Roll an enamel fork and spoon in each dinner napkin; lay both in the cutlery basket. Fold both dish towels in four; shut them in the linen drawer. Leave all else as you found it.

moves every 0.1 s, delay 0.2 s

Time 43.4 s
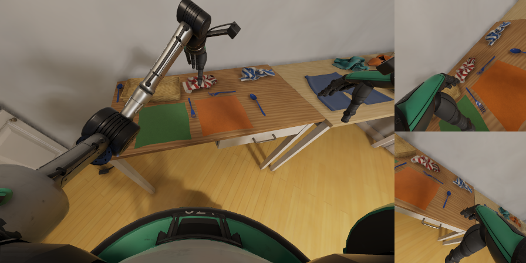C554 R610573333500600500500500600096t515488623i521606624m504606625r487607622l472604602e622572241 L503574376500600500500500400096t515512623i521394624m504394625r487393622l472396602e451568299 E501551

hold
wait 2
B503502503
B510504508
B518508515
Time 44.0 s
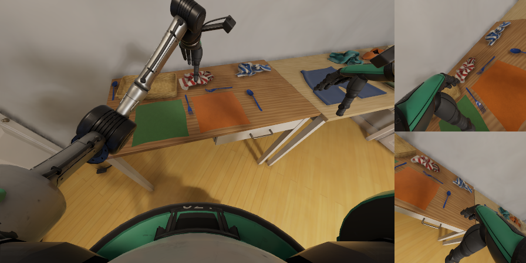C555 R608573335500600500498500600096t515488623i521606624m504606625r487607622l472604602e622572243 L501573376500600500501500400096t515512623i521394624m504394625r487393622l472396602e450568299 E500552

B525511521
B530515527
B535517531
B538518533
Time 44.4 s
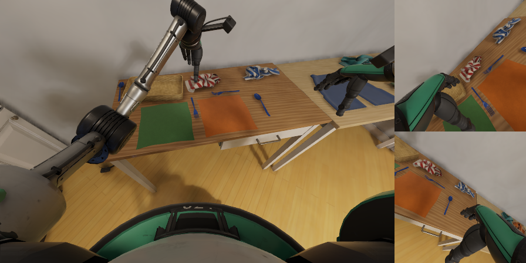C555 R608573335500600500498500600096t515488623i521606624m504606625r487607622l472604602e622572240 L501573376500600500501500400096t515512623i521394624m504394625r487393622l472396602e451568298 E500552

B539518534
B539519534
B537518533
B534516530
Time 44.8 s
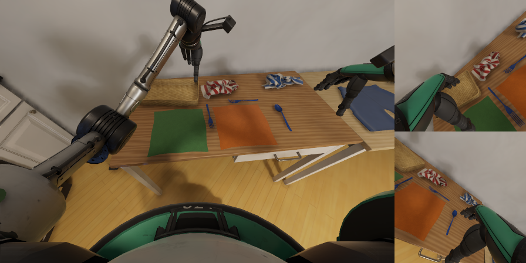C555 R608573335500600500498500600096t515488623i521606624m504606625r487607622l472604602e623572239 L501573376500600500501500400096t515512623i521394624m504394625r487393622l472396602e452568297 E500552

B528513525
B522510519
B514507513
B507503506
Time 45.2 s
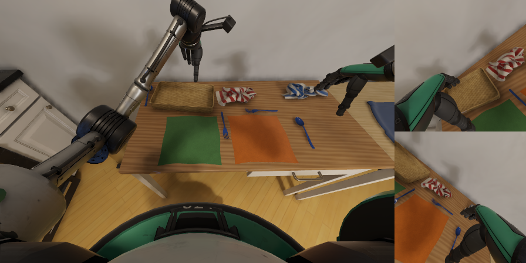C555 R608573335501600499498501600096t515488623i521606624m504606625r487607622l472604602e623572240 L501574376500600500501500400096t515512623i521394624m504394625r487393622l472396602e452568297 E500552

hold
hold
hold
hold
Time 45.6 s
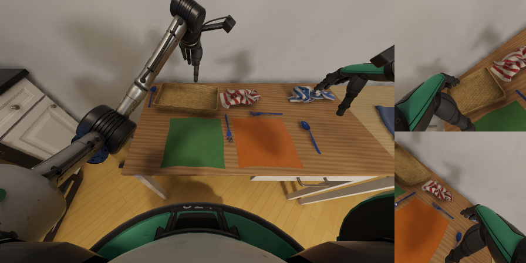C555 R608573335501600500498500600096t515488623i521606624m504606625r487607622l472604602e622572243 L501573376500600500501500400096t515512623i521394624m504394625r487393622l472396602e450568299 E500552

hold
hold
Ri498500500m500488501r500494501l500499500
Ri496500500m500457488r500467498l502482507
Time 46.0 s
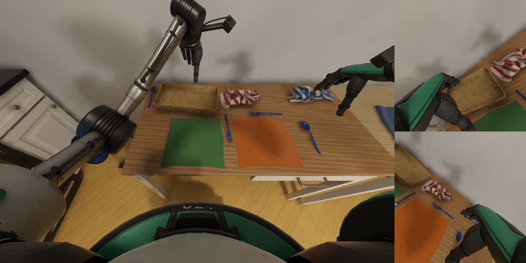C555 R608573335500600500498500600096t515488623i521606624m504606625r487607622l472604602e622572242 L501573376500600500501500400096t515512623i521394624m504394625r487393622l472396602e450568298 E500552

Ri495500500m502441464r502438474l505451500
Rm502456454r502444453l507437475
Ri498500500m502480465r503469452l505456455
Rl503484458
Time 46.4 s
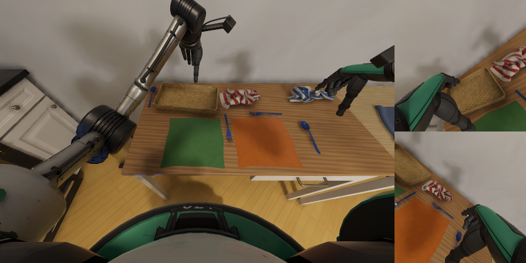C555 R608573335500600500498500600076t515488623i517605624m505553603r487556609l474569608e621572243 L501573376500600500501500400096t515512623i521394624m504394625r487393622l472396602e450568299 E500552

Rm500498493l500499479
Rl501500496
Rm500500497r501500498l501500498
Li498500500m500512501r500507501l500501501
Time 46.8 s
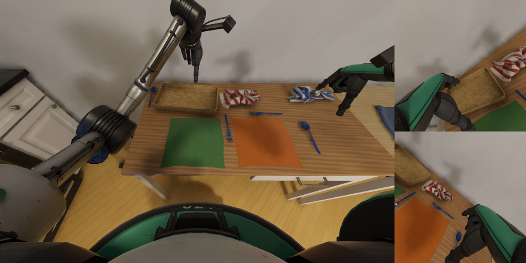C555 R608573335500600500498500600072t515488623i516605624m506544576r490540570l478539561e622572243 L501573376500600500501500400096t515512623i521394624m504394625r487393622l472396602e450568299 E500552

Rr500500498 Li496500500m500543488r500533498l502518507
Rr500500498 Li495500500m501559464r502561474l505549500
Lm502544454r502555453l507563474
Rr500500498 Li498500500m502520465r504531452l505544454
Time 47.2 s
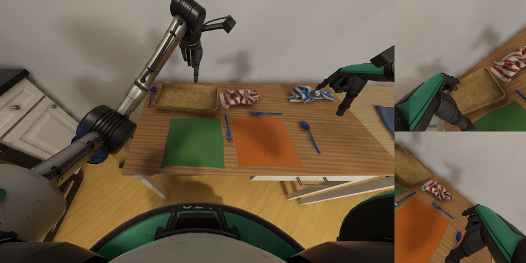C555 R608573335500600500498500600072t515488623i516605624m506544575r490540568l479539560e622572243 L501573376500600500501500400088t515512623i518395624m504424621r487415622l473406607e450568299 E500552

Lr502506471
Rr500501499 Lm501502493r500501491l500500480
Lr500500494l501500494
Lm500500497l501500496
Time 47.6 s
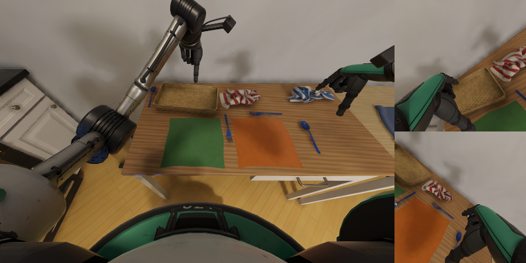C555 R608573335500600500498500600072t515488623i516605624m506544575r490540567l479539560e622572243 L501573376500600500501500400072t515512623i516395624m506456578r490459570l478461565e450568299 E500552

Ri502500500m500500509 Lr500500498
Ri505500500m499508529 Lr500500499
Ri507501500m499536546
Ri506501500m500559539
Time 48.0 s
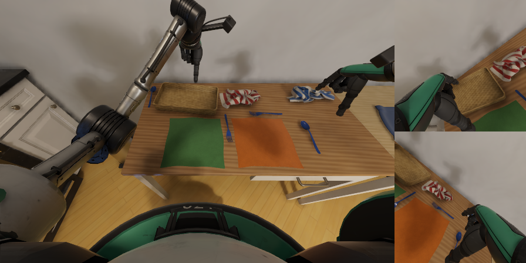C555 R608573335500600500498500600071t515488623i517605624m506543580r490540566l479539560e622572243 L501573376500600500501500400072t515512623i516395624m506456575r490460566l479461560e450568299 E500552

Rm501546521
Rm502528503
Rm501512500
hold
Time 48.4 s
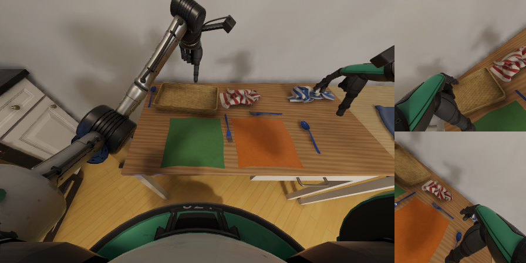C555 R608573335500600500498500600096t515488623i523606624m506597626r490540566l479539560e622572243 L501573376500600500501500400072t515512623i516395624m506456575r490460566l479461560e450568299 E500552

hold
Li502500500m499499509
Li505500500m499493529
Li507499500m499466546
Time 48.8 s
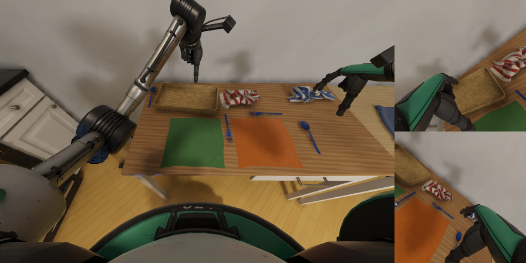C555 R608573335500600500498500600096t515488623i524606624m506606626r490540566l479539560e622572243 L501573376500600500501500400072t515512623i516395624m506456575r490460566l479461560e450568299 E500552

Li506499500m501446539
Li502500500m501451521
Li501500500m501468504
Lm500485500
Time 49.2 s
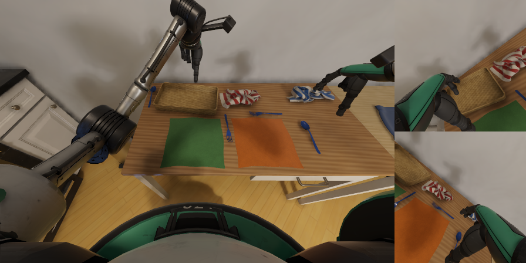C555 R608573335500600500498500600096t515488623i524606624m506606626r490540566l479539560e622572243 L501573376500600500501500400092t515512623i523394624m506416624r490460566l479461560e450568299 E500552

hold
R500500503t500505501i500491501m500496499 L495499502501503501500t500495502i501510502m500507500
R499499509t500510501i500485501m500490499 L486497506503509502500t500490502i500516502m500512500e481499500
R498499515500501500500t500513501i500485501m500488500 L477496509505514503500t500489501i500515501m500511500
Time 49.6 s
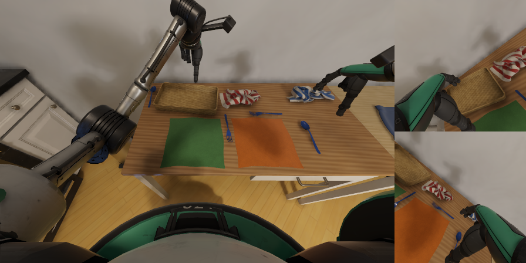C555 R608573335500600500498500600096t515488623i524606624m506606626r490540566l479539560e622572243 L501573376500600500501500400096t515512623i523394624m506394625r490460566l479461560e450568299 E500552

R496498517t500513500i500487500m500487500 L473496509506517504500t500488500i500511500m500511500
R496498517t500512500i500487500m500487500 L473497508506517504500i500510500m500512500
R498498516t500513500i500488500m500488500 L473497508506517504500i500511500m500512500
R499499517501501500500t500514500i500488500m500488500 L473497509505516504500t500497499i500511500m500512500
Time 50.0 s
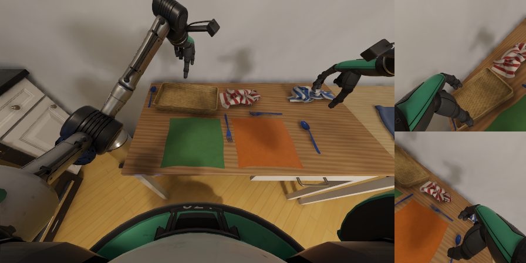C555 R607573341500600499499501600071t515503624i523587625m506591625r490540566l479539560e623569246 L492572380496600507481506402072t515498627i524412626m506410625r490460566l479461560e442568298 E500552

R499499517t500512500i500490500m500488500 L474496509505516504500t500492500i500511500m500512500
R499499517500501500500t500510500i500495500m500488500 L473496509506516504500t500489500i500511500m500512500
R498499516t500502500i500496500m500495500 L473496508506517504500t500490500i500506500m500506500
R498499516t500502500m500496500 L473497509506517504500t500490500i500504500m500505500
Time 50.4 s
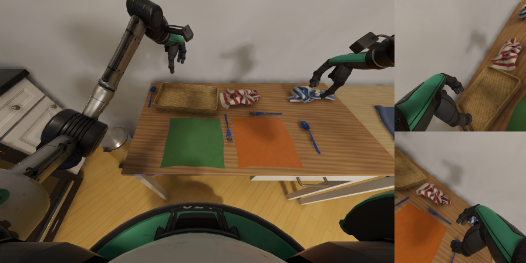C555 R607572348500600500500500600041t515518624i524572625m506576625r490540566l479539560e623566252 L481570384492598516458512410051t515491625i523426626m506425626r490460566l479461560e432568296 E500552

R497499516i500499500m500499500 L473497509505517504500t500489500
R497499516501501500500t501511498i500495499m500494499r500500498l500501498 L473497510505516504500t500497499i500503499m500503499
R497499517t500503500i501500500m500499500r499500500l500501500 L473496511506516503500t501486497i499508498m500508497r500500498l500499498
R498499517t500508498i500496499m500496499r500500499l500500499 L473496510506517503500t500496500i501500500m500501500r500500501l500499500
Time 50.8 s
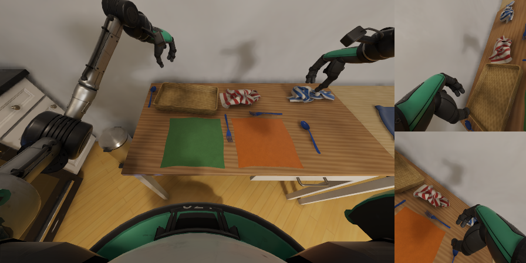C555 R606572355500600499501501600034t515521624i523570625m506570625r490540566l479539560e622564258 L470569388491596526437515424032t515479625i523432626m506432626r490460566l479461560e424567294 E500552

R498499517500501500500t499497501i500502501m500502501r500500501l500499501 L472496509506517504500t500491499i500502500m500503500r500500499l500500499
R498499516 L473497509506517504500t499502501i501496501m500496502r500500501l500500501
R498499516 L472498509505516504500
R499499516i500501500m500501500 L473498509505516504500
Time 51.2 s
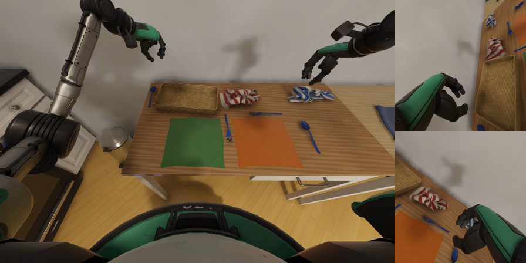C555 R605572362500600499502501600026t515527624i524568625m506568625r490540566l479539559e619564265 L459567392494593536420517442020t516471624i524435625m506435625r490460565l479461559e419565293 E500552

R499499517501501500500 L472496509505517505500m500499500
R498499517 L472496509506517505500t500501500
R498499517 L472496509506516504500
R498498517500501500500 L473497509506516504500
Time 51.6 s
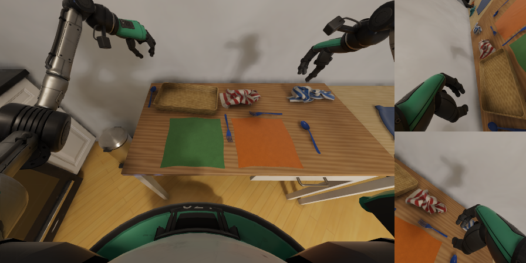C555 R604572369500600500503500600031t515524624i524570626m506570625r490540566l479539560e616564271 L448566396498590544408515464026t515473624i524433626m506432626r490460566l478460559e416560294 E500552

R498498517 L473497510506517504500
R498499515 L474496510505516504500
R498500513 L477496509505514504500
R498499511 L480497507504512504500
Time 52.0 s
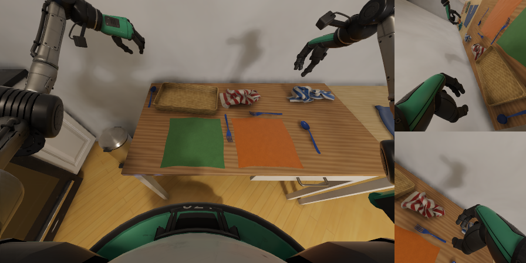C555 R603571376500600499504501600031t515524624i524570626m506570625r490540566l479539560e612562277 L436565400504586551401512488026t515474624i524433626m506432626r490460566l478460559e417552297 E500552

R499499508 L486498504503509503500
R500499504
hold
hold
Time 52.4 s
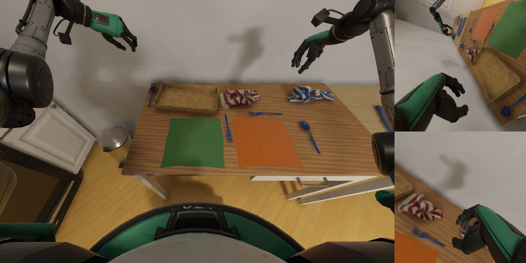C555 R603571380500600499504501600031t515524624i524570626m506570625r490540566l479539560e609561281 L430564403509584554400508504026t515474624i524433626m506432626r490460566l478460559e423535302 E500552

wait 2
R500500500
R500504501e499504501 L500503500e500504501
R500510501e499511502 L500509500e499513501
R500516500e499519502 L500517501e497526502
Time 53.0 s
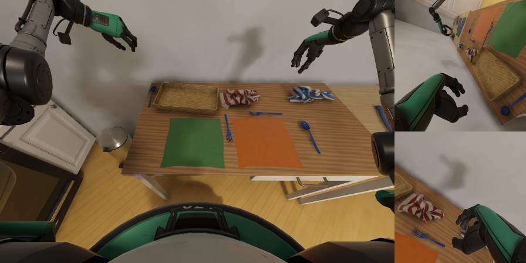C555 R602571380500600500504500600031t515524624i524570626m506570625r490540566l479539560e609561281 L430564403508584554400508504026t515474624i524433626m506432626r490460566l478460559e423534302 E500552

R500521500e500524502 L500522501e495535502
R500525501e500526502 L500526501e495538502
R500524501500501500500e501525502 L500524500e496535502
R500520500e501523502 L500520500e497532502
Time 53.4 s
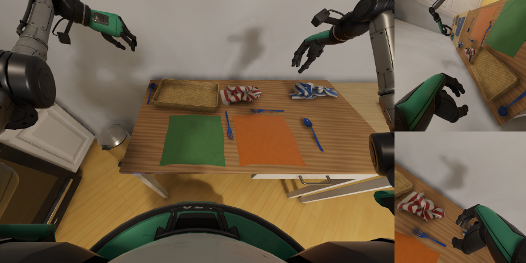C556 R602572379500600499504501600031t515524624i524570626m506570625r490540566l479539560e609563280 L430565402508584554400508504026t515474624i524433626m506432626r490460566l478460559e422538301 E500552

R500519499e502522503 L500518500500500500500e497530503
R500520499e502523503 L500521499e497532503
R500521500e502523503 L500521500e497532503
R500519500e502523504 L500519500e496531503
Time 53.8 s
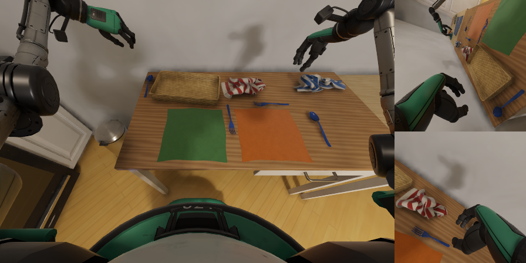C557 R602573376500600500505500600031t515524624i524570626m506570625r490540566l479539560e609564278 L430566399508584554400508504026t515474624i524433626m506432626r490460566l478460559e421543299 E500552

R500518500e502523504 L500519500e496530503
R500518500499500500500e502523504 L500519500e497530503
R500520500e502523504 L500520500e497531504
R500521500e502525503 L500521499e497532504
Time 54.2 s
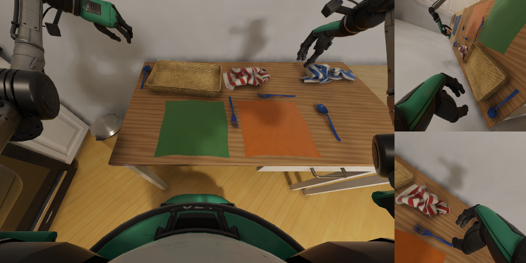C559 R603572372500600499505501600031t515524624i524570626m506570625r490540566l479539560e610564275 L430565395508584554400507504026t515474624i524433626m506432626r490460566l478460559e419547296 E500552

R500520500e503525503 L500520500499500500500e497531504
R500521500e503526503 L500521500e497532504
R500521500e503527503 L500521500e497534504
R500522500e503528503 L500521500e496535504
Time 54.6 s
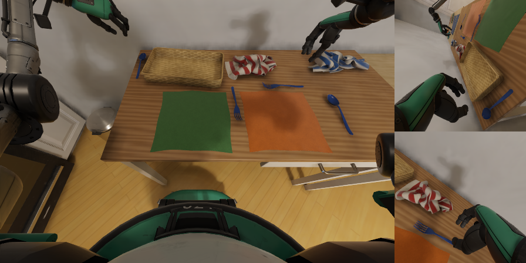C561 R603571368500600498505502600031t515524624i524570626m506570625r490540566l479539560e611564272 L430564391508584553400507504026t515474624i524433626m506432626r490460566l478460559e418550294 E500552

R500521499e503528503 L500522500e496535504
R500521499e503528503 L500522499e496535504
R500520500e503527504 L500520499e496534504
R500518499e503527505 L500517499501500500500e496533505
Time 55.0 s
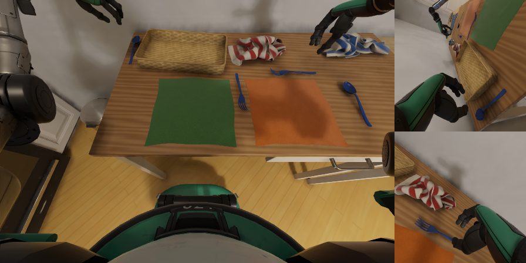C564 R603568363500600498505502600031t515524624i524570626m506570625r490540566l479539560e612564268 L430561386508584553400507504026t515474624i524433626m506432626r490460566l478460559e417552290 E500552

R500513499501500500500e503525506 L500512499e496530506
R500506499e503517505 L500506499e497520505
R500501499 L499500499
R500497499
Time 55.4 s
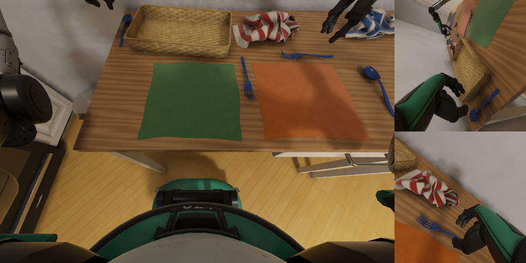C568 R603564357500600499505501600031t515524624i524570626m506570625r490540566l479539560e613563265 L430556380508584554400507504026t515474624i524433626m506432626r490460566l478460559e415554286 E500552

hold
hold
hold
R499508502500498500500t500503500i500497500m500497500 L500509508500501498500t500498500i500502500m500502500
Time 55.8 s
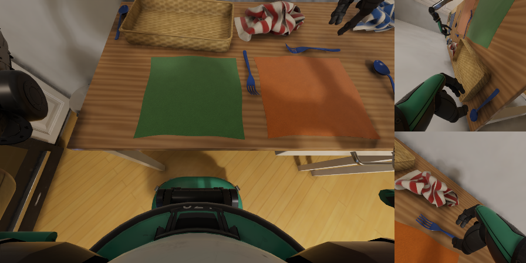C568 R603560356500600500505500600031t515524624i524570626m506570625r490540566l479539560e614562265 L430553379508584554400507504026t515474624i524433626m506432626r490460566l478460559e414553286 E500552

R499513503500497500500t501506499i500496499m500497499r500500499 L500516515501502497500t500496499i499503499m500503499
R500516503500496500500t500502500i500498500m500498500r499500500 L499520519501502496500t500499500i500501500m500501500
R500515503500496500500m500499500r499500500 L498520520500502497500
R501516503500497500500r500500501 L498519519500502497500
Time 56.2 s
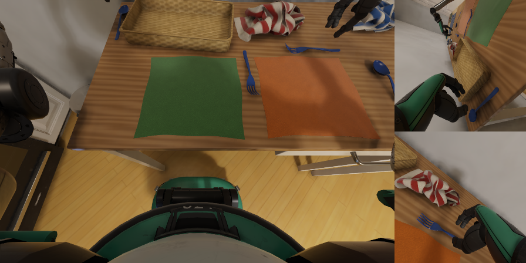C568 R603563356500600500503500600026t515526624i524567625m506568625r490540566l479539560e614563264 L430557382511583554401510505023t515472624i524434625m506434625r490460566l478460559e416552287 E500552

R501515503500497500500 L499518516500502497500
R500514502 L500517511
R499512500 L501515506
R499510499 L501515503
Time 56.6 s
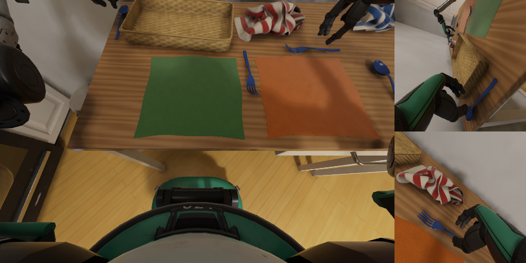C568 R603570358500600500498500600025t515527624i524567626m506567625r490540566l479539560e613564262 L429565389517583554401515508024t515473624i524434626m506434625r490460566l478460559e420544292 E500552

R500510499 L501515502
R500509500 L501515503
R501509500 L501515503
R501509500 L501515503
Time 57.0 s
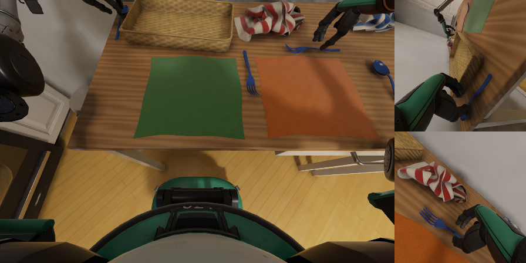C568 R603574358500600500497500600025t515527624i524567626m506567625r490540567l479539560e613566261 L430571391517583554401515508024t515473624i524434626m506434625r490460566l478460559e421542293 E500552

R500509500 L501514502
R500505500 L501509501
hold
hold
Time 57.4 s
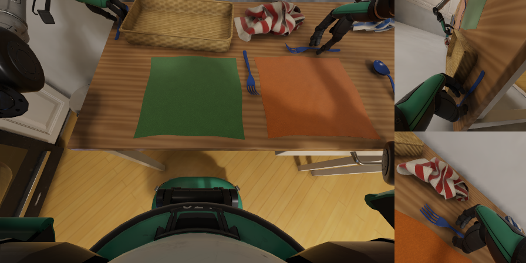C568 R603578358500600500497500600025t515527624i524567626m506567625r490540567l479539560e613568260 L430577392517583554401515508024t515473624i524434626m506434625r490460566l478460559e423540294 E500552

hold
Ri500499500 Lt501500501
Rt500503500i500496500m500498500 Lt501499501i500503500m500503500
Rt500505500i500494500m500495500 Lt501496500i500506500m500505500
Rt500505500i500494500 Lt501495500m500505500
Rt500505500i500493500m500495500 Lt501494500i500506500m500505500
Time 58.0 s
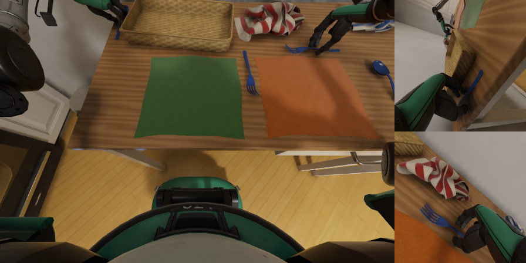C568 R603578358500600500497500600023t515528624i524566626m506566625r490540567l479539560e613568260 L430578393517583554401515508021t514472625i524435626m506435625r490460566l478460559e423540294 E500552

Rt500505500i500493500m500495500 Lt500495500i500507500m500505500
Rt500505500i500493499m500495500 Lt500495500i500507500m500505500
Rt500505500i500492499m500495500 Lt500495500i499508499m500506500
Rt500505500i500493499m500495500 Lt500495500i499509499m500506500
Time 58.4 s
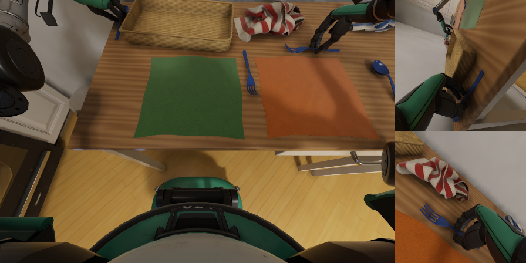C568 R603578358500600500497500600010t515534625i524558626m506559625r490540567l479539560e613568260 L430577393517582554402515508009t515465625i524440627m506442626r490460566l478460559e423540294 E500552

Rt500500499i499499500m500495500 Lt500495500m500503500
Rt500504499i499497499m500499499r500500499 L499502500t500495498i499504498m500502498
R499499500t501509497i498496498m500498498r500500498l500501498 L499500500t501490496i499505497m500503497r500500497l501500498
R499496500t501513496i499494498m500497498r500500497l501500497 L499497499t501488495i499505497m500504497
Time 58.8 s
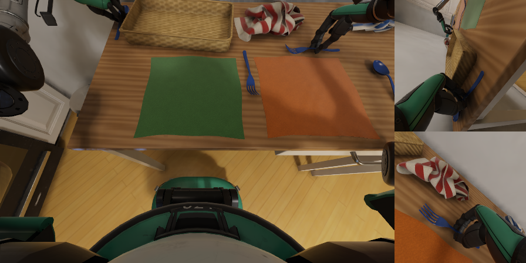C568 R603578358500600500497500600005t515535625i524555626m506555626r490540567l479539560e613568260 L430577393517582554402515508003t515463626i524445627m506446626r490460566l478460559e423540294 E500552

R500494500r500500497l501501497 L499494499i500503498r500500497l501500497
R500492500m499495498r500500497l501501497 L499492499t502493498i500498500m499503499r500500497
R500492500i498494498r500500497 L500492499i500497500r500500497l500500498
R500492500r500500497l500500498 L500492498i500497500r500500497l500500498
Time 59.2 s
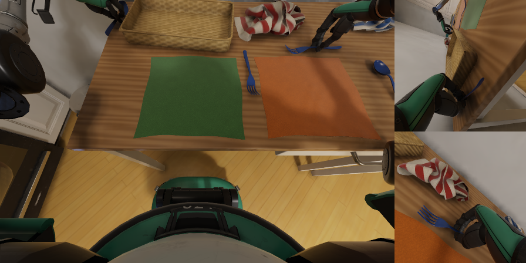C569 R603577358500600499497501600004t515537624i525554626m507556626r490540563l479539557e613567260 L430576392517583554401515508000t514461624i523451625m507446625r490460563l479460557e422541293 E500552

R498490497r500500497l500500498 L499490496t502493498i501498500r500500497l500500498
R495486495 L499486493
R494483493r500501497l500501498 L499484491i501498500m500502499r500499498l500499498
R494482493 L499484490t501492498i500499500m500503499
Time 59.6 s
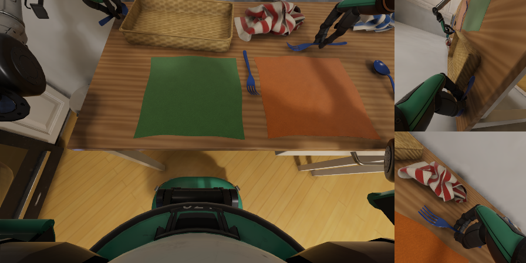C569 R602573357500600500497500600003t515537624i524555626m506556625r490540560l479540554e613566261 L430572391517583554401515508000t515461624i523450626m506447625r490460560l479460554e422542293 E500552

R494483493 L499484491
R494484494r500501498l500501498 L499483491r499499499l500499499
R494483494 L498484491t500492498i501500500m500504499
R494483495 L498485492r500499499
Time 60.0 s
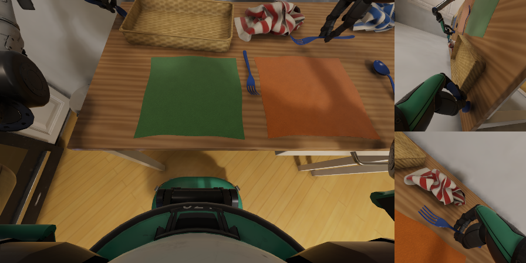C568 R600566355500600500497500600003t515537624i524555626m506556625r490541558l479541552e614565262 L430566388517583554401515508000t515460624i523450625m506447625r490459558l478459553e419547290 E500552

R496489496t501510497i498493497r499502499 L499490495r500499500
Lt500492497m500505498
hold
hold
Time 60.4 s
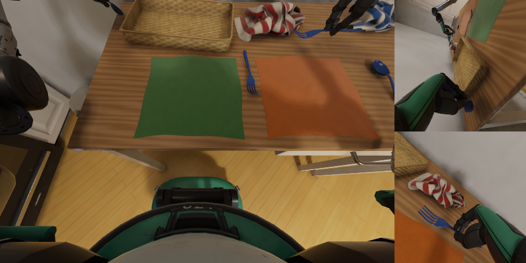C568 R598561353500600500497500600003t515537624i524554626m506556625r490543556l478542551e614563263 L429561385517583554401515508000t515459624i524451625m506447625r490458557l478459552e418549289 E500552

R498499494 L501497489
R495497488 L502495478t499494498i499503499m500504498
R494496485 L501494471i499502499m500503499r500500501l501501501
R494496485 L500493471t499493498i499502499m499504498
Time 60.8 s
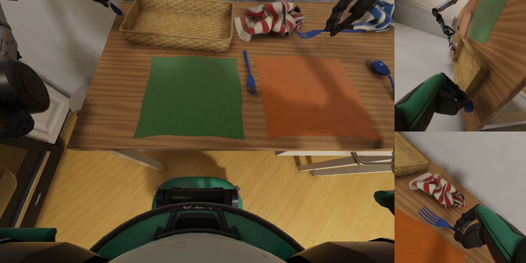C569 R597561351500600500497500600003t515536624i523554626m506556625r490543556l478542551e614563262 L429560382517583554401515508000t516460624i524451625m506448625r490458558l478459552e417550288 E500552

R494497485 L501494471500501499500t500492498i499502499
R494498485 L501494472t500490497i499502499r500500499
R494497485 L501494472t501489496m500504498r500499498l500499499
R494497485 L501494472t501488496i499503499
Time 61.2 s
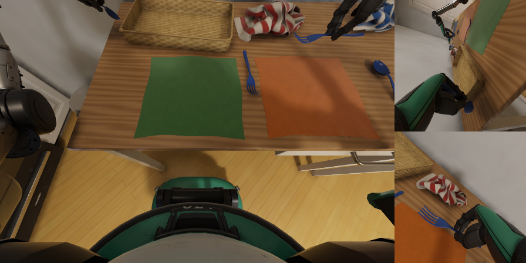C568 R595560345500600500497500600003t515536624i523554626m506556625r490543556l478542551e616564259 L430558371517582554402515509000t515460625i523452625m506448625r490458558l479459553e413560282 E500552

R494497484 L502494474l500499499
R495497484 L504495475499499500500m500505498l500500499
R495498484 L506496477499495501500r500500499l500500499
R494498484i499494498 L508496478500491502500
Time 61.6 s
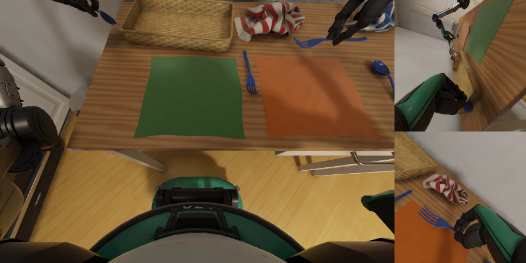C568 R592559339500600500497500600003t515536624i523554626m506556625r490543556l478542551e617565256 L431555360517582554402515509000t515460624i523452625m506448625r490457557l478458552e410567276 E500552

R494499484e505499489 L510496479500489503500
R494499483e509494485 L511496480500488503500
R495499483e509495485 L512497481499488503500
R495499482500501501500e509495484 L513498482499488503500
